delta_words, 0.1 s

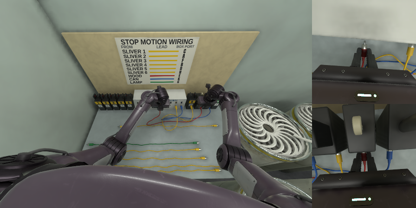R 328 614 459, -1 97 24, 100 1 2, 13. L 28 613 440, -1 96 27, 100 0 2, 13. Base. Head 10 52. Camera 681, 0 79 62, 100 0 0

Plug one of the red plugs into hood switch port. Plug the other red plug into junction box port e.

R right 1 away 5 tipaway 1 close 13 L right 1 down 1 away 2 tipaway 0 close 13 B500500500
